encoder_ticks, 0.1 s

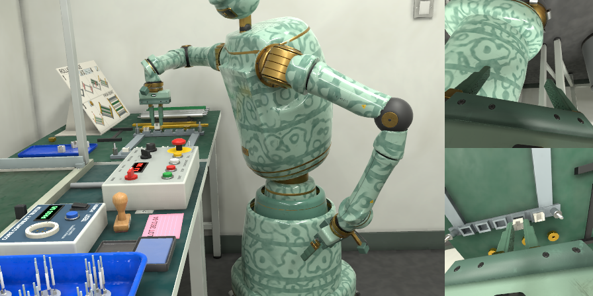R joints 105 79 -92 135 120 -105 20, 399 -320 813, 0 0 -100, 93 -36 0, 19. L joints -49 43 -19 96 141 -21 30, 28 258 485, 23 -59 -77, 93 37 -1, 110. Torso joints 166. Base. Camera 669 1449 1165, -27 -93 -25, -95 29 -4
3244,2948,997,3584,3409,851,2277,19,1495,2542,1836,3143,3653,1806,2393,110,166,0,0,2048

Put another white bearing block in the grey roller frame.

3237,2946,995,3582,3398,858,2274,10,1495,2542,1836,3143,3653,1806,2393,110,166,0,0,2048
